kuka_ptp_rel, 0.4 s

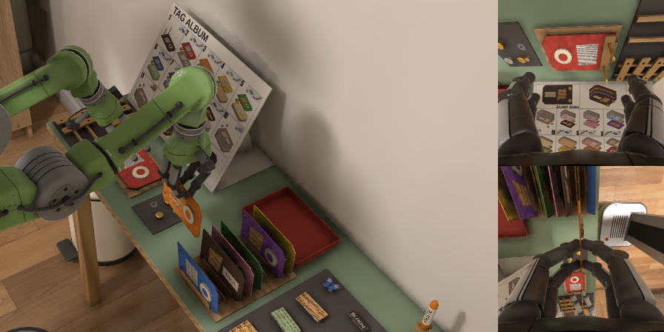R joints -11 -17 82 42 124 143 -48, 477 -120 193, -7 0 -100, -100 -4 7, 0, tips 18 -6 146, 18 6 146, -18 6 146, -18 -6 146. L joints -5 -18 20 109 30 -101 -54, 479 168 113, 45 -2 -89, 0 100 -2, 126, tips 18 77 145, 18 -76 145, -18 -77 145, -18 77 145. Torso joints 789. Base. Camera -11 -1001 1239, 43 58 -70, 84 -53 8

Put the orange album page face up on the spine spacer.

R: PTP_REL {A1 -5.92, A2 30.36, A3 -20.36, A4 -18.73, A5 0.87, A6 6.39, A7 8.63}
L: PTP_REL {A1 -9.58, A2 -7.70, A3 -4.88, A4 7.96, A5 -15.69, A6 24.41, A7 -2.18}
L: SET_thumb({thumb_x 0.0, thumb_y 5.9, thumb_z -4.2})
L: SET_index({index_x 0.0, index_y -5.5, index_z -2.8})
L: SET_middle({middle_x 0.0, middle_y -4.6, middle_z -2.8})
L: SET_ring({ring_x 0.0, ring_y 4.6, ring_z -2.8})
